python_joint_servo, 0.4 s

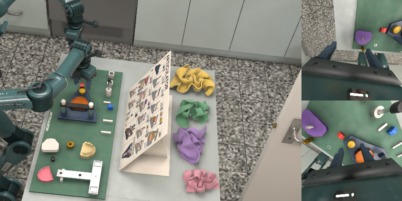R joints 91 -9 -94 66 -87 87 15, 451 125 74, 0 0 -100, 87 -50 0, 51. L joints 103 68 -98 117 -84 91 41, 395 298 122, 0 0 -100, -14 -99 0, 90. Torso joints 379. Base. Camera 672 -1226 1543, 4 66 -75, 99 6 10
right.servo_j([1.587, -0.159, -1.637, 1.148, -1.527, 1.511, 0.255])
right.gripper.move(0.051)
left.servo_j([1.798, 1.187, -1.714, 2.038, -1.465, 1.593, 0.710])
left.gripper.move(0.090)
torso.move(0.379)
base.move(0.000, 0.000, 0.000)

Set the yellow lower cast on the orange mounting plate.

right.servo_j([1.685, -0.036, -1.572, 1.236, -1.457, 1.605, 0.394])
right.gripper.move(0.082)
